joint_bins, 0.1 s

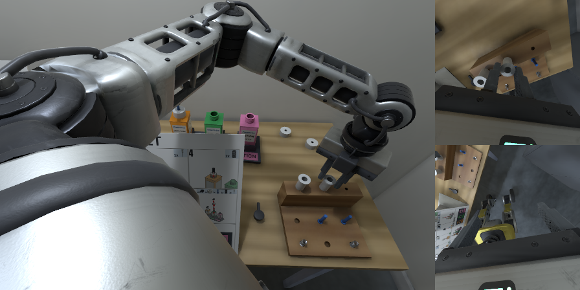R joints 123 51 -80 125 -52 105 -98, 276 -170 404, 0 0 -100, 0 -100 0, 110. L joints 88 27 -101 93 -93 77 -104, 453 90 129, 0 -1 -100, 17 -99 1, 27. Torso joints 482. Base. Head 52 49. Camera 89 61 532, 41 52 -75, 78 -62 0

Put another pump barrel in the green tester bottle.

128 128 128 128 128 128 128 255 132 129 131 130 132 133 128 40 128 128 128 128 128 128
